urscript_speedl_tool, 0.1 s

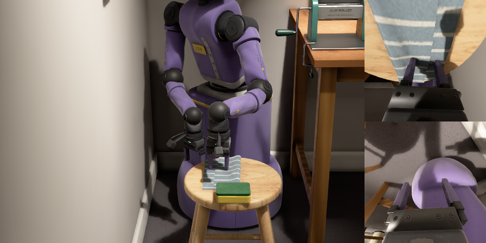R 14 971 1904, 0 100 1, -66 0 75, 68. L 86 839 1608, -1 100 0, -98 -1 18, 39. Camera 1302, -1 39 92, 100 3 0

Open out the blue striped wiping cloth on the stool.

speedl(in_tool([0.000, 0.000, 0.000, 0.00, 0.00, 0.00]), a=5) # right
rq_move(0) # right
speedl(in_tool([-0.001, -0.021, 0.000, -0.02, -0.02, 0.00]), a=5) # left
rq_move(134) # left
